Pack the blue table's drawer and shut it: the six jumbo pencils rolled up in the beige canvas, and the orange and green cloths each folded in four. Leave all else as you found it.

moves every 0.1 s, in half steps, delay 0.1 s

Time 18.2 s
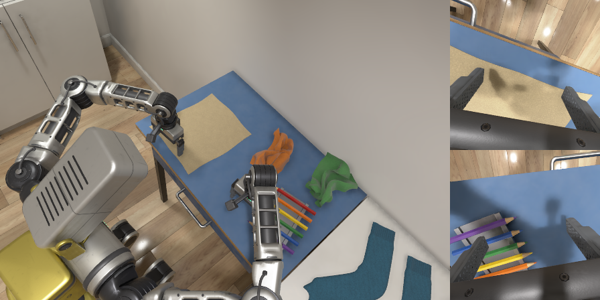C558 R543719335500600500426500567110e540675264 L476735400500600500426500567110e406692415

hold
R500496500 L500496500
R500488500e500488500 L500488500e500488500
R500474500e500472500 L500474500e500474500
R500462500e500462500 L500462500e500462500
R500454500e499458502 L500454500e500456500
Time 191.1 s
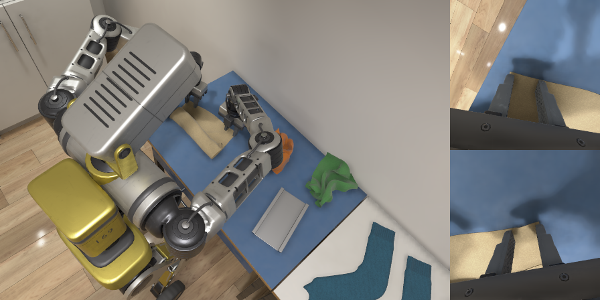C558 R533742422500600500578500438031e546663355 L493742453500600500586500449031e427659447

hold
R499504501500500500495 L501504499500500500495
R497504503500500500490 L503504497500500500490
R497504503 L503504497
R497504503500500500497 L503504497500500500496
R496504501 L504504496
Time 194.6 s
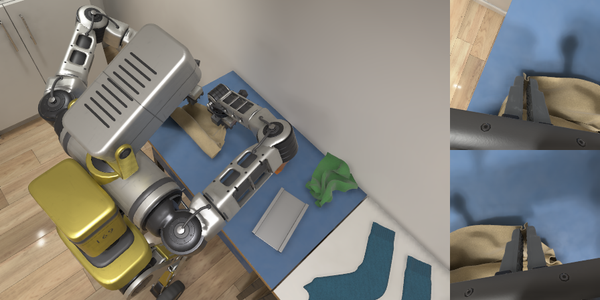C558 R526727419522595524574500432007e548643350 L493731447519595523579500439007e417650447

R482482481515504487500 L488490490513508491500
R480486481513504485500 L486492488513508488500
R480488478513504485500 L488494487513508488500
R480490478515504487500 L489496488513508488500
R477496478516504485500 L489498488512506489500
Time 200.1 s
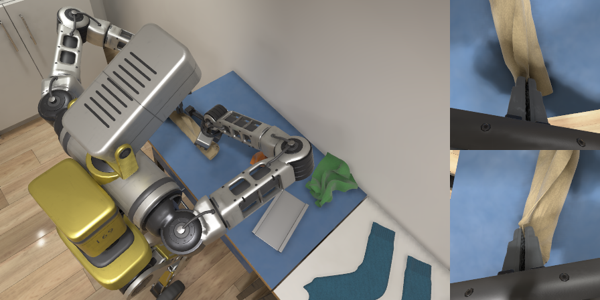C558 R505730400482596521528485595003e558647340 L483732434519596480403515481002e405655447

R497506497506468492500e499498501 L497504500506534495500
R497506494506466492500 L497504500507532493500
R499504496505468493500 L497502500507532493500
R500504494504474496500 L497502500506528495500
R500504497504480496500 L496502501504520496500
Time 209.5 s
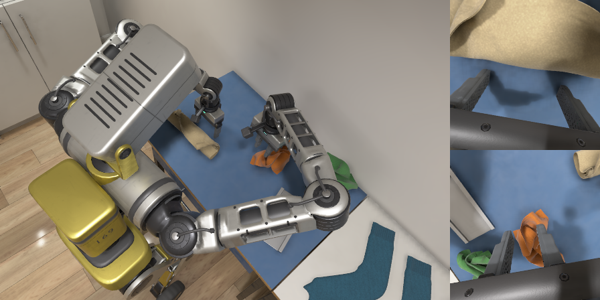C558 R552700377500600500437500577033e567634307 L510740424500600500433499574094e446655441

R500500500 L494500497
L489500494
L481500491
L474500486
L472500485
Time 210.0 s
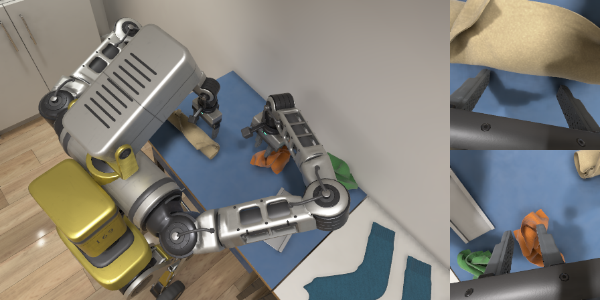C558 R552700377500600500437500577033e567634307 L507740423500600500433500574094e444654442

L474500483
L472500485
L472500485
L472500485
L472500485
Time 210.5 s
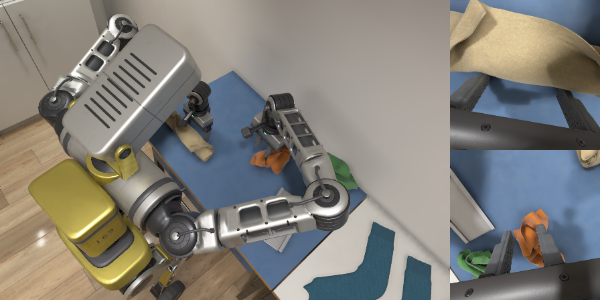C558 R552700377500600500437500577033e567634307 L499740418500600501433500574094e439653444

L474500483
L473500482
L472500485
L472500485
L472500485e489492502
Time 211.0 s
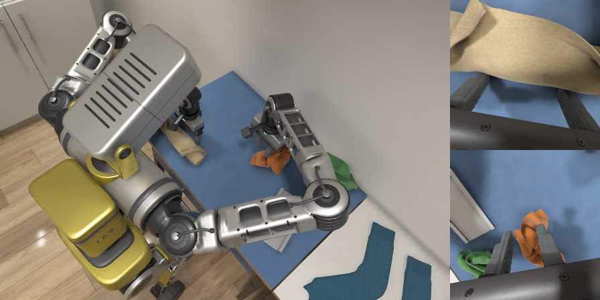C558 R552700377500600500437500577033e567634307 L491740414500600501433500574094e435652445

L472500485e490492501
L478500488
L486500494
L494500497
hold
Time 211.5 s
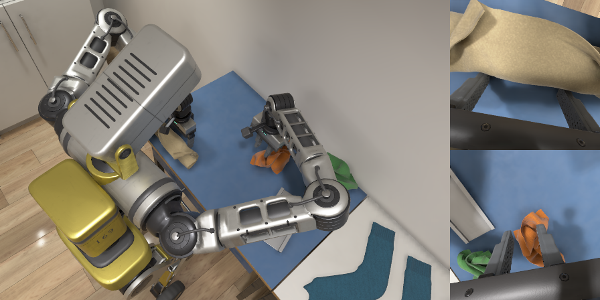C558 R552700377500600500437500577033e567634307 L486740411500600501433500574094e432651445

hold
hold
hold
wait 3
R503504500500504500500 L511492509
R507508502500510500500 L520482519500498500490
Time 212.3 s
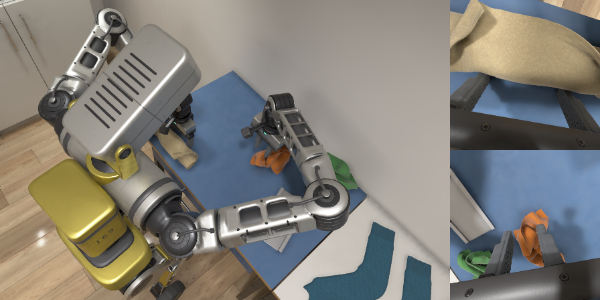C558 R553700377500600500438500578033e567634307 L487739411500600500433500574094e433651445

R513512502500516500500 L525464521500488500491
R514514503500522500500 L523448519500478500489
R515514502500524500500 L523442517500472500500
R515516502500524500500e500498503 L523446514500468500494
R517516504501524499500 L521460511500468500500
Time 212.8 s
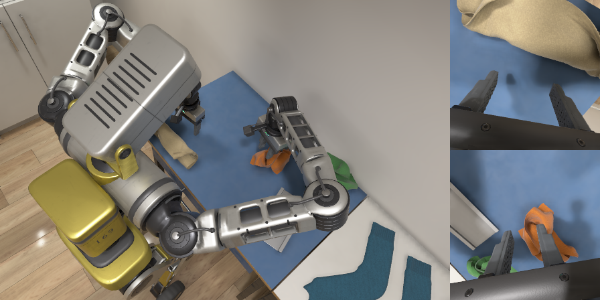C558 R556703378500600500452500588033e567636308 L493728416500600500421500561068e432647444

R517516504501524499497 L518476508500468500496
R515516502500524500500 L515486505500468500500
R515516502500524500500 L515490505500468500496
R515516505500524500500 L514492503500468500500e509488495
R517516504500524500500 L514492503500468500496
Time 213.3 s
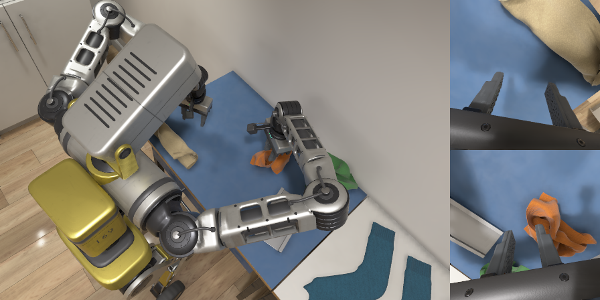C558 R560708379500600500474500597030e568637308 L497722418500600500406500533060e434643443

R515516502500524500500 L517494504500468500500
R515516502500524500500 L517496504500468500496
R514516503500524500500 L517496504500468500500
R514516503500524500500 L517496504501468499496
R517516504500524500500 L517496504501468499500
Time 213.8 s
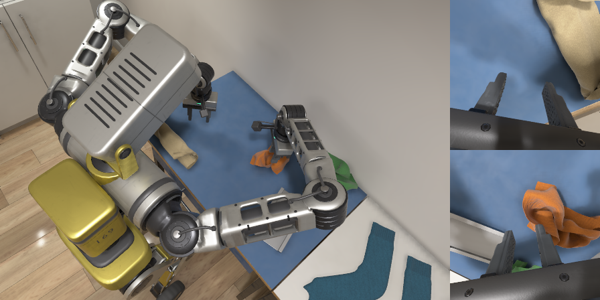C558 R565712379500600500497500600030e568639310 L502720419500600500400500503048e438642442

R517516504500524500500 L518496505500468500496
R517516504500524500500 L517494504499468499500
R515516502500524500500e498500507 L517496504500468500496
R515516502501524499500 L517496504500468500500
R517516504501524499500 L517496504500468500496e515492492
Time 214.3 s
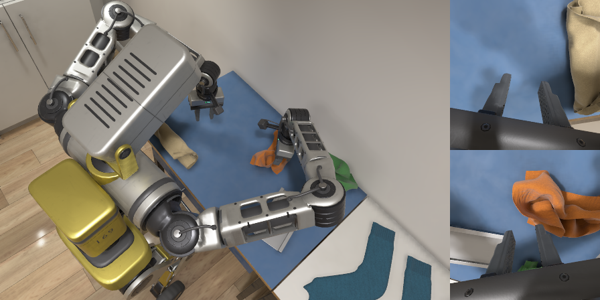C558 R569717380500600500521500598030e568640311 L507719420500600500404500472040e441641440

R515516502500524500500 L518494502500468500500e516490491
R515516502500524500500 L520496504500468500496e515494492
R515516502500524500500 L518496505500468500500
R517516504500524500500 L517494504500468500496
R515516505500524500500 L517494504501468499500
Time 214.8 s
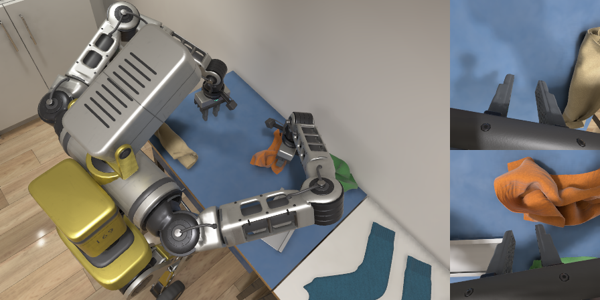C558 R574722381500600500545500589030e568642313 L512718421499600500420500441028e446640438

R514516503500524500500 L517496504501470499500
R511512501500518500500 L513498502500476500500
R508508500500512500500 L508498503500484500500
R504504502 L504498502
hold
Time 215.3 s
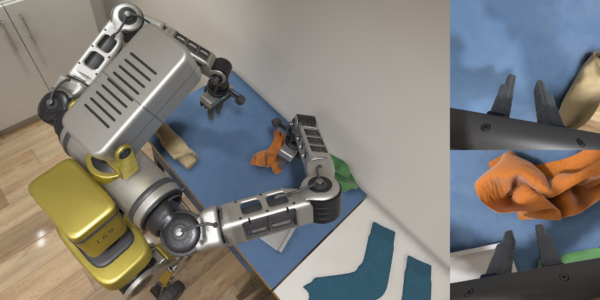C558 R577725382500600500558500581030e568644315 L515717422500600500432500426028e448639437

L500500500500500500500
hold
R500500500500502500497
R501508499500506500500
R506518497500512500497
R507532496500522500500
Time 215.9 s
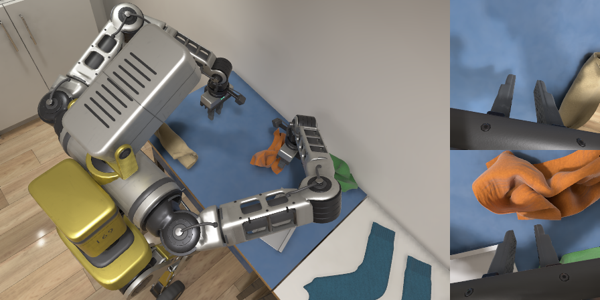C558 R577727381500600500562500579025e569645315 L515717422500600500432500426028e448639437

R509542498500530500500e504526502
R504546499500524500500e506536503
R501546501501514499500e506538503
R498536504501506499500
R497526503
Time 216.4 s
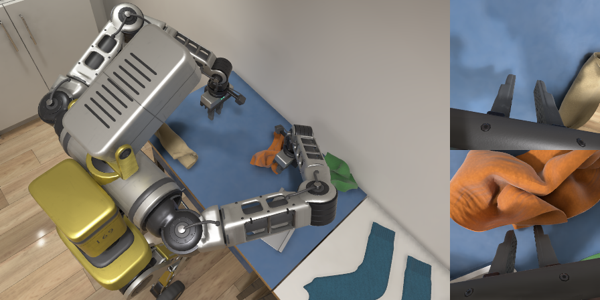C558 R578738381500600500575500566025e570653316 L515717422500600500432500426028e448639437

R499520501
R500516500
R500512500
R500508500
hold
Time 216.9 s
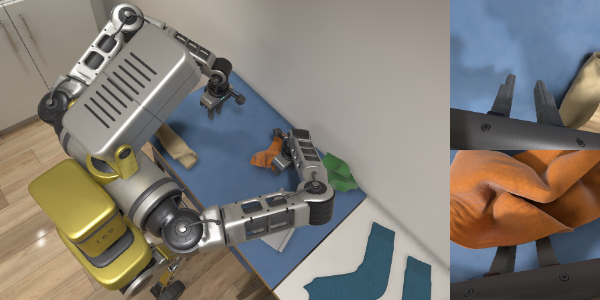C558 R578742382500600501575499566025e570655317 L515717422500600500432500426028e448639437

hold
R500506500499500501494
hold
hold
hold
R499506499500500500496
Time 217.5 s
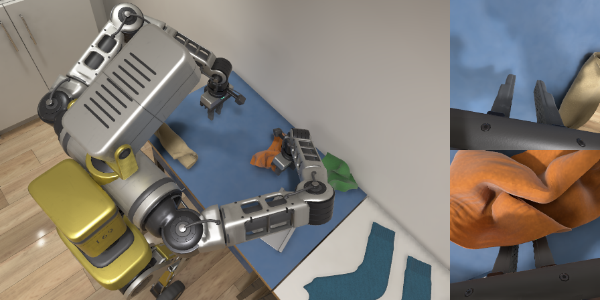C558 R578742382500600500575500566020e570655317 L515717422500600500432500426028e448640437

hold
hold
R499506499497500500495
hold
R499506499500500500500
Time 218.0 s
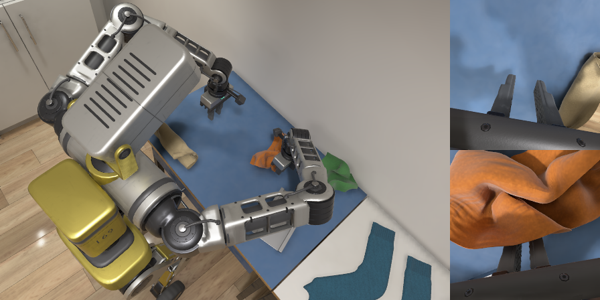C558 R578742382500600500575500566012e570655318 L515717422500600500432500426028e448639437

R499506499500500500497
R499506499500500500497
hold
hold
R500506500499500501497
hold
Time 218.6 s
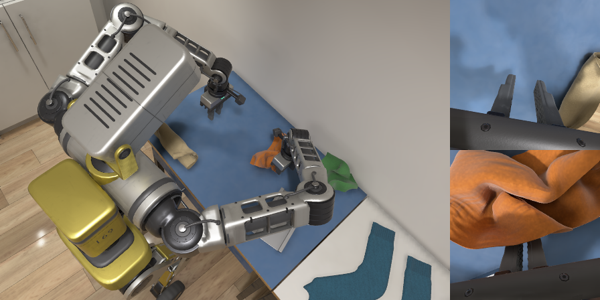C558 R578742382500600501575499566001e570655317 L515717422500600500432500426028e448639437

R501506499500500500506
hold
R499506499500500500495
hold
hold
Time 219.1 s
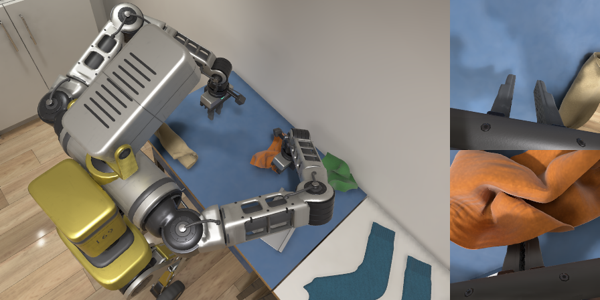C558 R578742382500600501575499566000e570655317 L515717422500600500432500426028e448639437

hold
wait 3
R497506494
R495506488
R491506481
R487506477
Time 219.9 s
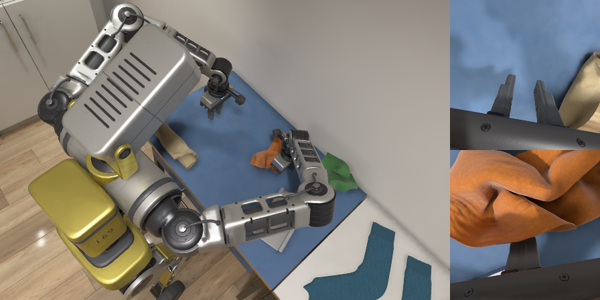C558 R577742380500600501575499566000e570655315 L515717422500600500432500426028e448639437

R487506474
R487506474
R487506474
R488506475
R490506480e504508483
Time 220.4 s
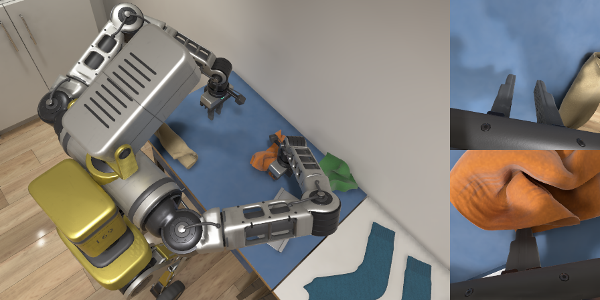C558 R574742374500600501575499566000e571653309 L515717422500600500432500426028e448639437

R492506485e503514486
R496506490e502510493
Re500504500
hold
hold
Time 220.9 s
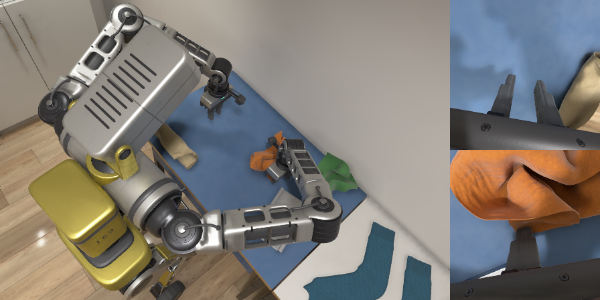C558 R573742373500600501575499566000e571655307 L515717422500600500432500426028e448640437

R499498496
R500490497497500500520
R504478502
R504468504500500500527
R503472503
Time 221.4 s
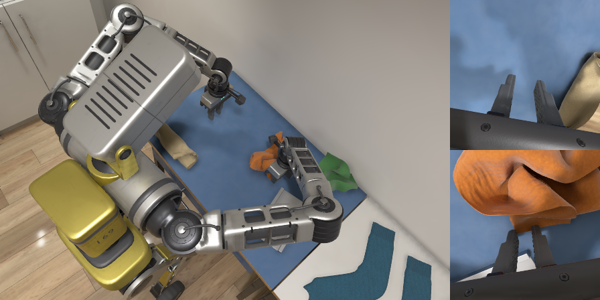C558 R573738373500600500575500566030e571654307 L515717422500600500432500426028e448640437

R503482503
R503492503
hold
hold
hold
R500506503500498500500
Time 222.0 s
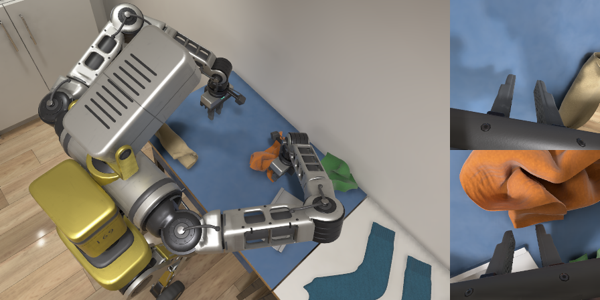C558 R574735373500600500575500566030e571652307 L515717422500600500432500426028e448640437

R500512506500498500503
R501520510500498500500
R501522513500498500500
R501520510500498500500
R501514504
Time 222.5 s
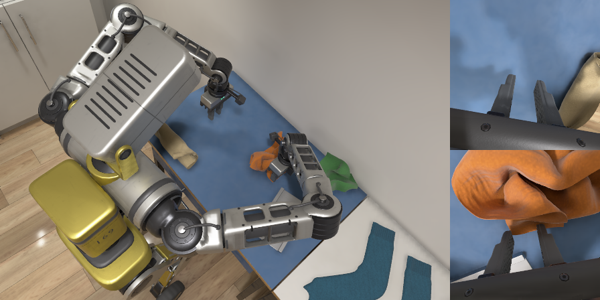C558 R574739375500600500574500567033e571654309 L515717422500600500432500426028e448640437

R501512501
R500512500
R500510500500500500497
R500506500500500500509
hold
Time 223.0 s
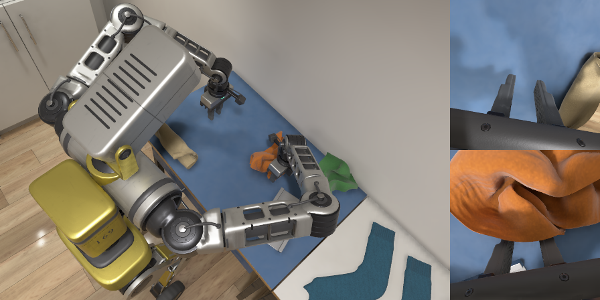C558 R574742376500600500574500567031e571656311 L515717422500600500432500426028e448640437

R499508499
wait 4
R499508499500500500495
hold
hold
hold
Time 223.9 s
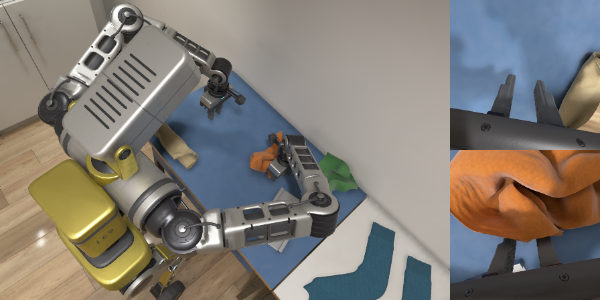C558 R574742376500600501574499568027e571656311 L515717422500600500432500426028e448640437

R500508497499500501496
hold
hold
hold
R499508499500500500496
hold
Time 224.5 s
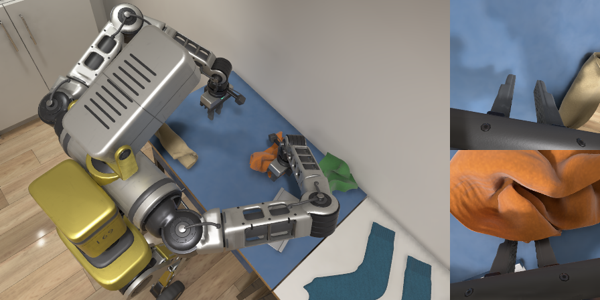C558 R574742376500600500574500568020e571656311 L515717422500600500432500426028e448640437

hold
hold
R500508497499500499495
hold
R501508499499500501500
